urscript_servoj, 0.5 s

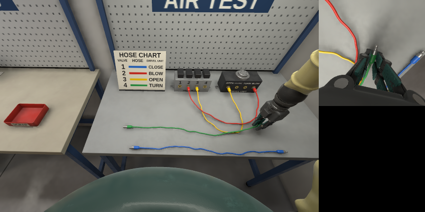R joints 140 18 -25 123 11 -14 33, 530 -496 898, 0 0 -100, -96 -28 0, 15. Torso joints 681. Base. Camera 127 1 1524, 63 1 -77, 2 -100 0
servoj([2.4520, 0.3163, -0.4337, 2.1448, 0.1921, -0.2504, 0.5725])
rq_move(221)
set_torso([0.681])
set_base([0.000, 0.000, 0.0000])

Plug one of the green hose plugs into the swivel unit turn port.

servoj([2.4940, 0.3169, -0.4106, 2.0750, 0.0380, -0.3512, 0.3926])
rq_move(239)
set_base([0.000, 0.000, -0.0001])
